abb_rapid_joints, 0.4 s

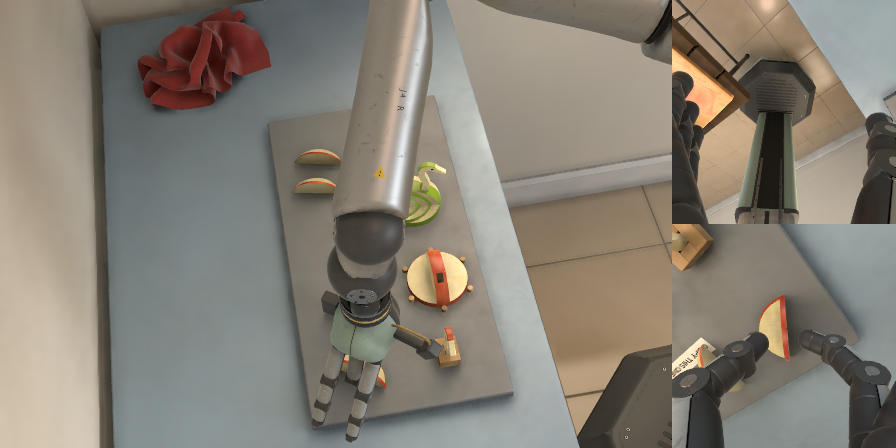R joints -50 117 18 104 -52 8 116, 444 -477 81, 0 0 -100, 99 14 0, 23, tips 0 -21 145, 23 103 129, 0 19 147, -23 103 129. L joints 126 7 -107 95 -75 35 -93, 485 -19 333, 0 0 -100, 0 -100 0, 126, tips 0 76 145, 23 -74 147, 0 -74 147, -23 -74 147. Torso joints 780. Base. Camera 883 -119 1270, -41 -36 -84, -57 82 -8
T_ROB_R: MoveAbsJ [-50.4,117.2,18.5,104.4,-52.1,8.0,115.6], vmax, fine, tool0;
T_ROB_R: g_MoveTo 22.5;
T_ROB_R: Set_thumb [0.0,-21.3,144.8];
T_ROB_R: Set_index [23.0,102.7,129.1];
T_ROB_R: Set_middle [0.0,18.9,146.8];
T_ROB_R: Set_ring [-23.0,102.7,129.1];
T_ROB_L: MoveAbsJ [126.4,7.0,-107.0,95.1,-74.6,34.8,-92.6], vmax, fine, tool0;
T_ROB_L: g_MoveTo 126.1;
T_ROB_L: Set_thumb [0.0,75.7,144.9];
T_ROB_L: Set_index [23.0,-74.1,146.5];
T_ROB_L: Set_middle [0.0,-74.1,146.5];
T_ROB_L: Set_ring [-23.0,-74.1,146.5];
Set_torso [780.0];
Set_base [0.0,0.0,0.0];

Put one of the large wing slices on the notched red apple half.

T_ROB_R: MoveAbsJ [-55.1,116.5,18.8,103.4,-47.0,5.5,115.0], vmax, fine, tool0;
T_ROB_R: g_MoveTo 8.4;
T_ROB_R: Set_thumb [0.0,-13.9,142.3];
T_ROB_R: Set_index [23.0,101.2,130.2];
T_ROB_R: Set_middle [0.0,7.8,143.0];
T_ROB_R: Set_ring [-23.0,101.3,130.2];
Set_base [0.1,0.1,0.0];
